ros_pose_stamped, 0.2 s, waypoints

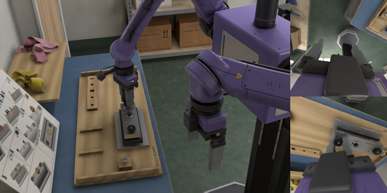R 438 -221 92, 0 0 -100, -25 97 0, 27. L 401 286 269, 0 0 -100, 0 -100 0, 94. Base. Camera 707 806 837, -26 -78 -57, -94 35 -5
right_pose: {position: {x: 0.4380, y: -0.2214, z: 0.0921}, orientation: {x: 0.125, y: -0.992, z: -0.002, w: 0.001}}
right_gripper: {position: 0.0268}
left_pose: {position: {x: 0.4007, y: 0.2861, z: 0.2694}, orientation: {x: -1.000, y: 0.000, z: 0.000, w: 0.000}}
left_gripper: {position: 0.0940}
base: {forward: 0.0000, left: 0.0000, turn_left: 0.000}

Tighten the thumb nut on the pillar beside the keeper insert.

right_pose: {position: {x: 0.4388, y: -0.2207, z: 0.0921}, orientation: {x: 0.129, y: -0.992, z: 0.001, w: 0.000}}
right_gripper: {position: 0.0000}
left_pose: {position: {x: 0.4011, y: 0.2864, z: 0.2690}, orientation: {x: -1.000, y: 0.000, z: 0.000, w: 0.000}}
base: {forward: 0.0002, left: 0.0000, turn_left: 0.000}
